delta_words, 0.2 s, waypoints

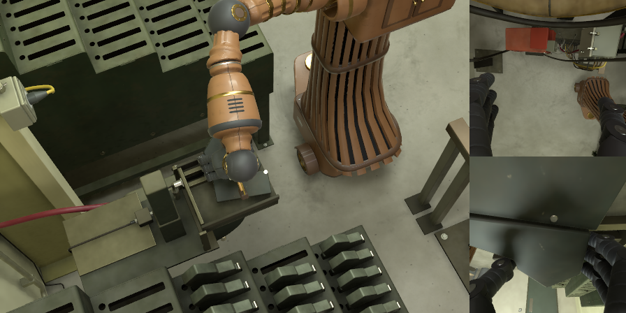R -101 1501 712, -21 85 49, -91 1 -42, 79, tips 0 -47 145, 23 50 146, 0 50 146, -23 50 146. L 1143 1269 1232, 7 99 -15, -92 0 -38, 126, tips 0 76 145, 23 -74 147, 0 -74 147, -23 -74 147. Camera 2698, -5 90 43, 100 5 0

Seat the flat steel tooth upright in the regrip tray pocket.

R right 6 up 5 away 18 cw 5 tipright 1 close 15t500529495i500483499m500483499r500483499 L away 3 tipaway 0
